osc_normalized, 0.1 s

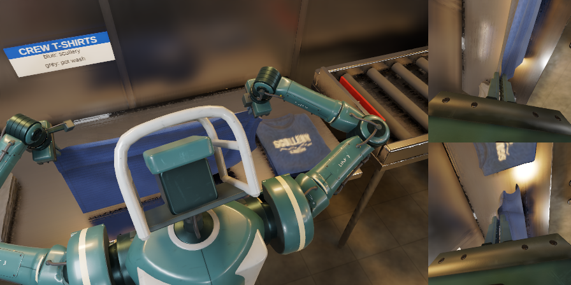R 460 -306 1209, 47 -1 -88, -88 3 -47, 4. L 491 319 1203, 46 -2 -89, -88 4 -46, 4. Base. Camera -301 43 1925, 66 -19 -72, -31 -95 -4

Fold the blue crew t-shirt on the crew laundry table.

[-0.019, 0.001, 0.053, -0.009, -0.017, 0.000, 0.89, -0.032, 0.011, 0.054, -0.005, -0.024, 0.001, 1.00, 0.000, 0.000, 0.000]
